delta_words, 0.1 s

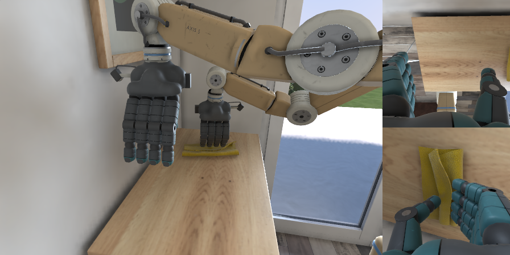R 89 400 861, -1 99 13, 3 13 -99, 24, tips 0 -26 181, 43 23 184, 14 23 184, -14 23 184, -43 23 184. L -73 227 504, 0 100 0, 20 0 98, 156, tips 0 97 180, 43 -93 183, 14 -93 183, -14 -93 183, -43 -93 183. Camera 1423, 0 38 93, 100 0 0

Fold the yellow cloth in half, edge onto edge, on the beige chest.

R left 4 down 10 near 2 tipaway 1 close 1t500500500i500500500m500500500r500500500 L right 0
